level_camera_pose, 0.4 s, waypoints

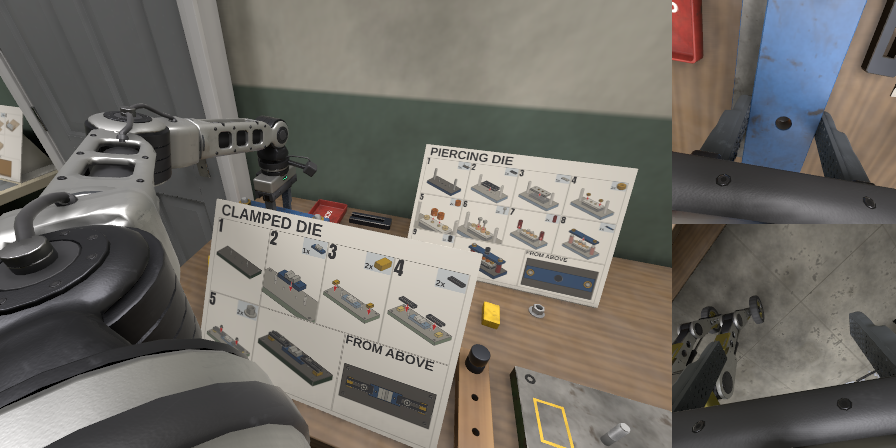R 493 150 -287, 0 100 0, 62 0 -79, 110. L -139 411 613, 0 100 0, -38 0 -93, 56. Base. Head 52 36. Camera 520, 0 58 81, 100 0 0
R623537178500600500562500421110 L465603403500600500462500407056 B500500500 E500500

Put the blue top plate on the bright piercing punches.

R623538178500600500562500421110 L466603403500600500463500407074 E495499
